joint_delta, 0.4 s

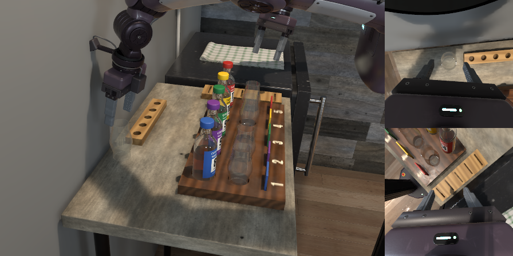R joints 112 103 -106 133 -81 7 68, 341 -334 1022, 19 25 -95, 81 -59 0, 72. L joints 102 12 -121 59 -61 16 131, 664 110 984, 21 -3 -98, -18 -98 -1, 73. Torso joints 780. Base. Camera 351 894 1414, 15 -86 -49, -98 -19 4

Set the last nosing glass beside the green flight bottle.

R500500500498500501499500 L494497499494503499499500
